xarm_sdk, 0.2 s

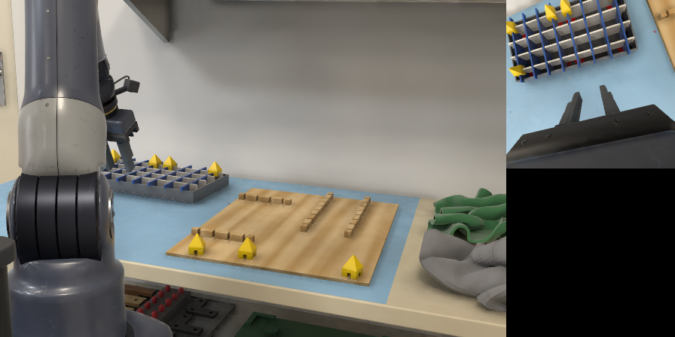R 499 190 890, 43 -1 -90, -4 -100 0, 36. Base. Camera -534 -448 1171, 92 31 -23, 33 -94 2
arm.set_servo_cartesian([498.7, 189.6, 890.1, -179.9, -25.3, -2.3])
arm.set_gripper_position(281)
base.move(0.0, 0.0, 0.0)

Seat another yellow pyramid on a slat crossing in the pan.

arm.set_servo_cartesian([478.2, 155.8, 890.7, -180.1, -24.8, -1.7])
base.move(-0.2, 0.1, 0.0)
